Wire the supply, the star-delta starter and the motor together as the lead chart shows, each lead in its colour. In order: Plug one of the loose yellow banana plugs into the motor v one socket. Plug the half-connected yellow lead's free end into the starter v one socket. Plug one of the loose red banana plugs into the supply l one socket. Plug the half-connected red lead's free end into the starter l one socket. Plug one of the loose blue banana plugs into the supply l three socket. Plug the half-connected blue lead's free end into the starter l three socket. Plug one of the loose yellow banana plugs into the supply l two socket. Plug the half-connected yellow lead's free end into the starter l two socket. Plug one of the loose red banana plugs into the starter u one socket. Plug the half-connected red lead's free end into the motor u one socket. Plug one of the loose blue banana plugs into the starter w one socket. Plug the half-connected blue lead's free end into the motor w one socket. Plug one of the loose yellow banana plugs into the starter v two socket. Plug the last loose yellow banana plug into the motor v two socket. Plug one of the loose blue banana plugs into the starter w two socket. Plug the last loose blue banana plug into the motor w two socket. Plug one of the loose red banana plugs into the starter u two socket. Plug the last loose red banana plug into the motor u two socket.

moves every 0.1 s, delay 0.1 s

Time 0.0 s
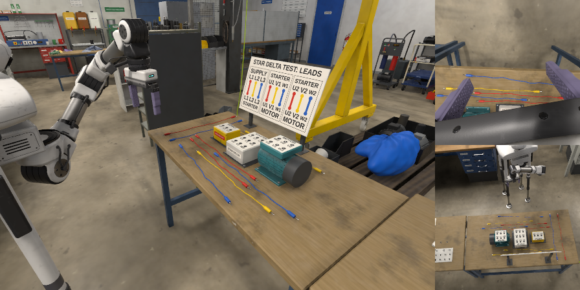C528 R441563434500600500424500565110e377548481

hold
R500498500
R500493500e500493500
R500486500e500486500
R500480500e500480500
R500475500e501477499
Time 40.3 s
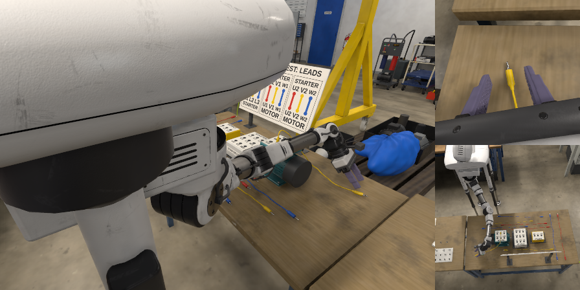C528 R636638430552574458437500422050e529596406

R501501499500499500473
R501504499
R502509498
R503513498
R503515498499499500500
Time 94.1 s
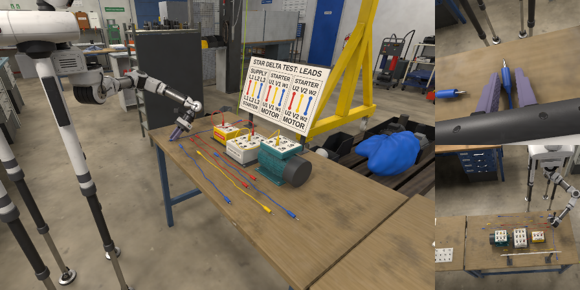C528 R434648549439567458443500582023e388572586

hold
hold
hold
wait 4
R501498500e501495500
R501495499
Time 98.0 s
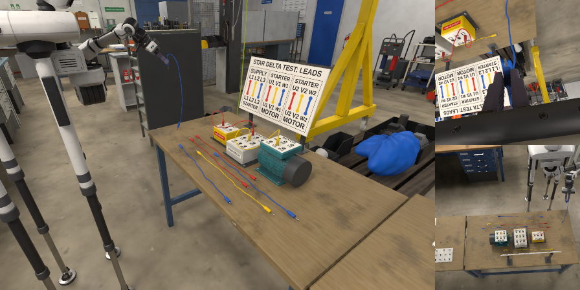C528 R435549573560574530456500590011e319539574

R531520473e527483509
R534527474e532486511
R537531475500501499500e537486511
R539533477e545497516
R539535478e552509520
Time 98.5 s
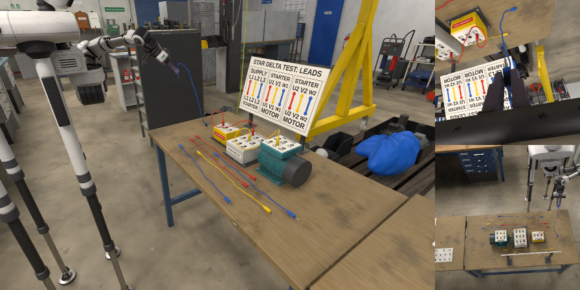C528 R452561560561574529456501590011e337532580

R539537479
R539537477
R538536475
R537535473
R538534475e558503499
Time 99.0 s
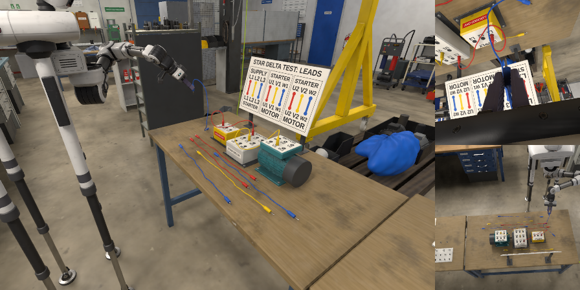C528 R471579548561574529456501590011e366535585

R539534476e559506495
R540535477e558511493
R541534479e555517492
R542531484e550518490
R542526492e542519490
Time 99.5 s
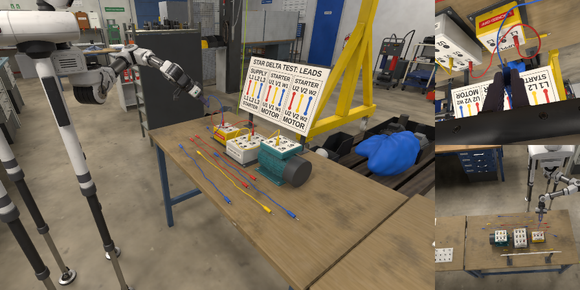C528 R491596537561574529456501590011e394541581

R542523500e535518490
R541520508e526515492
R537518513
R529518513
R522519511
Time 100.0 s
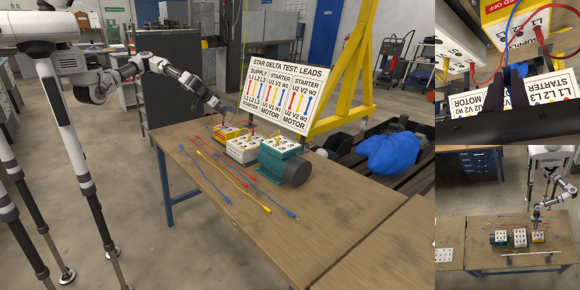C528 R511607538561574529456501590011e407549577

R514521508
R508521505
R503519502e504509499
R501515501
R500510500
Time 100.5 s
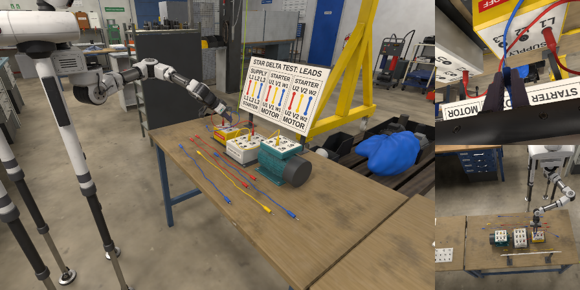C528 R517617541561574529456501590011e410555576

R500506500
R501503500
hold
R500500500
hold
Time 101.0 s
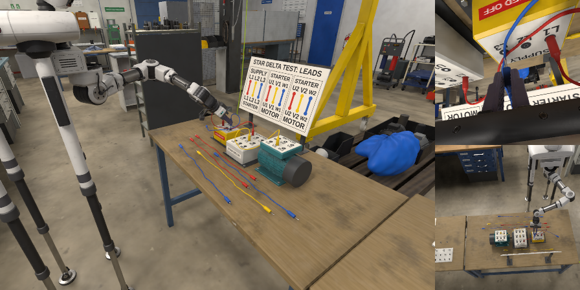C528 R517620541561574529456501590011e410556576

hold
hold
hold
hold
hold
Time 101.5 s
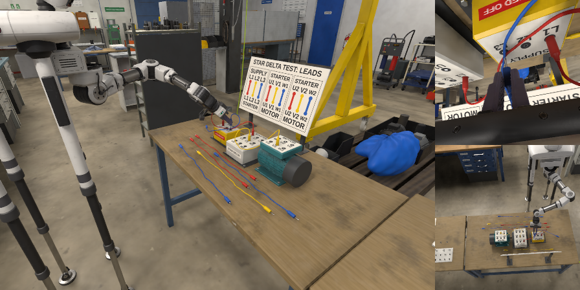C528 R517620541561574529456501590011e410556576

hold
hold
R500497500
R499493500
R500487500
R501482500
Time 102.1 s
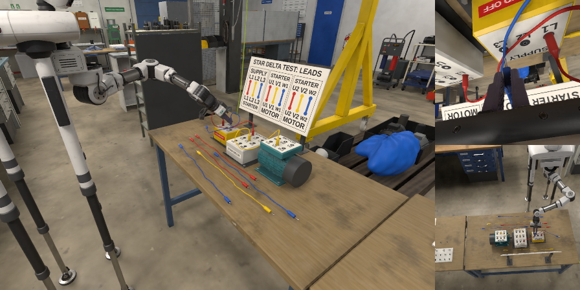C528 R517617541561574529456501590011e410555576

R501480499e501486497
R501480499
R501484499
R501489500
R500494500
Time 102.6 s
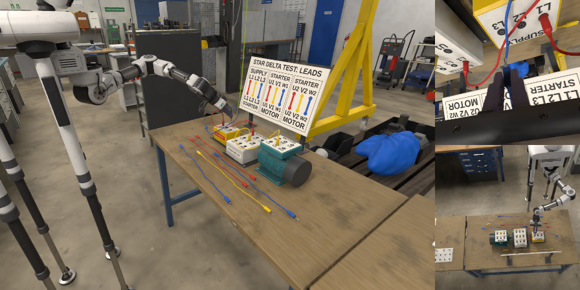C528 R517608540561574529456501590011e409550576

R500498500
hold
hold
hold
R500503499
R500507499500499500500
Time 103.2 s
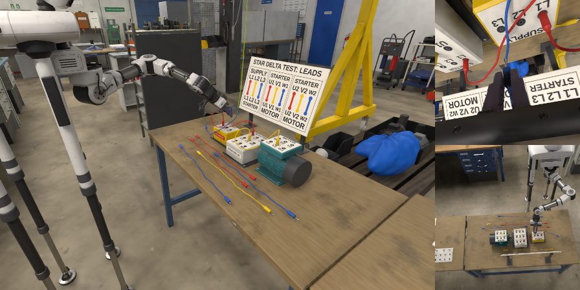C528 R517608540561574529456501590011e409550576

R500515499
R500521500
R500524500e503511500
R500524499e504510499
R501519499
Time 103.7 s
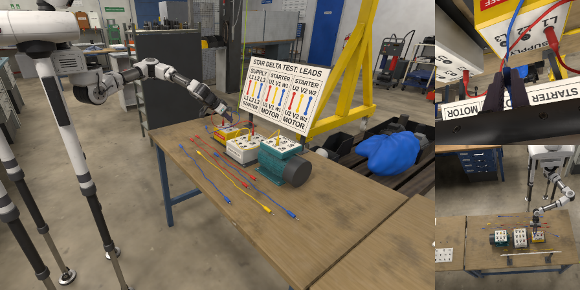C528 R517618540561574529456501590011e411555576

R500514501
R499508503
R497504505
R496501506
R496500508
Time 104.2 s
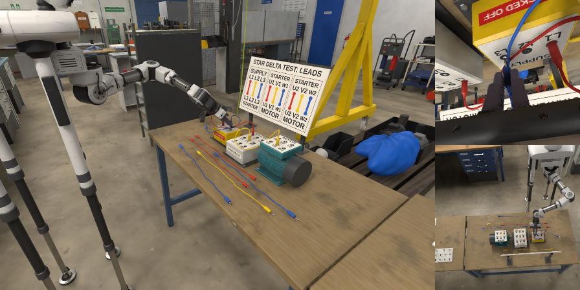C528 R516622541561574529456501590011e410558577

R496500508
R497500505
R500499499
R502499494
R503500493
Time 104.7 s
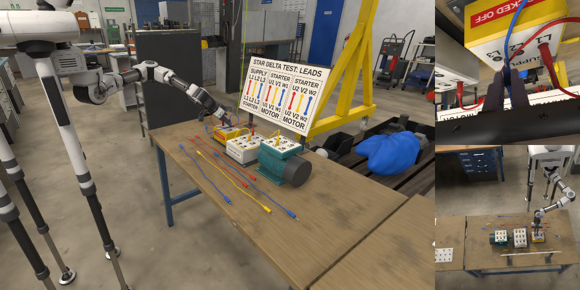C528 R516622543561574529456501590011e409558577

R503500494
hold
hold
hold
hold
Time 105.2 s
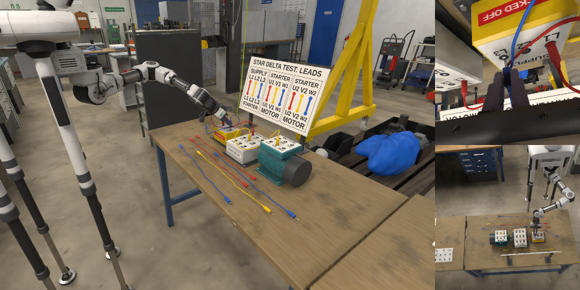C528 R516622541561574529456501590011e410558577

hold
R500500499
R501500498e501496499
R501502498
R501505500
R500507501
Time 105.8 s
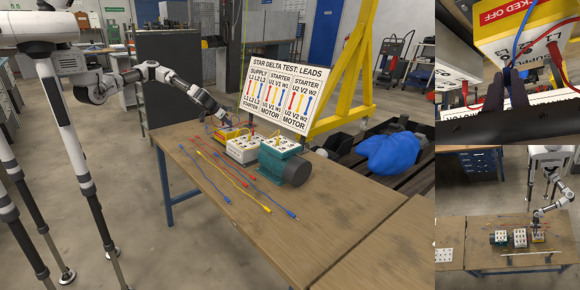C528 R517623540561574529456501590011e411558576

R500507501
R500507500
R500507501
R500508501
R500507501
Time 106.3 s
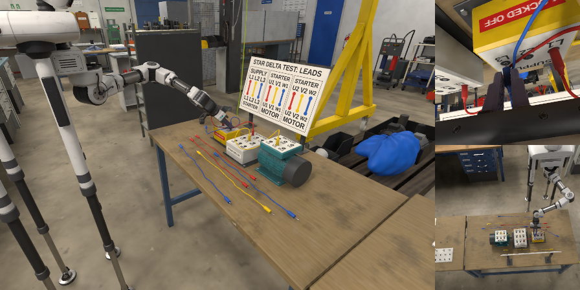C528 R517625541561574529456501590011e411560576

R500508500
R501511500
R501513500
R501514500
R500512500
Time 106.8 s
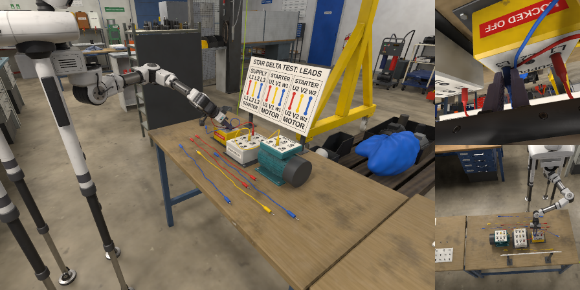C528 R517627541562573530456501590011e411562576

hold
R500511500
R500508500e500498500
R500506500
R500504500
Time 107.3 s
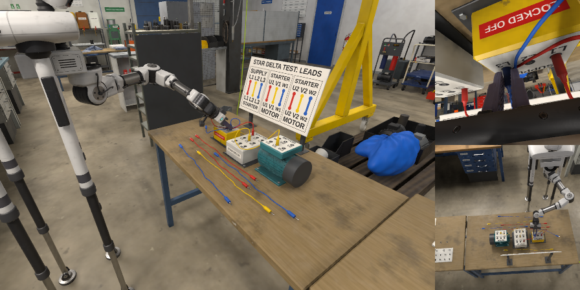C528 R517627541562572530456501590011e411561576

R500502500
R500500499
R500499499
hold
R500500499
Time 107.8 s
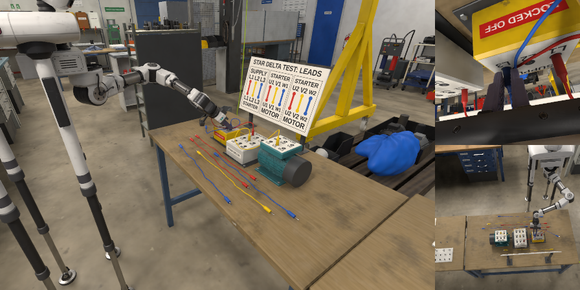C528 R517627541561574530455500590011e411560576

hold
hold
R500500499500500500514
R500500499500500500510
hold
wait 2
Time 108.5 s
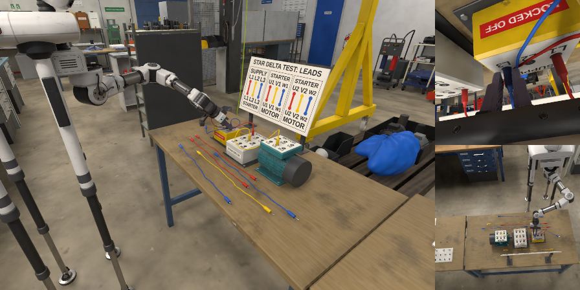C528 R517627540561574530455500590022e412560576

hold
hold
R499498500
R497494500
R493487498
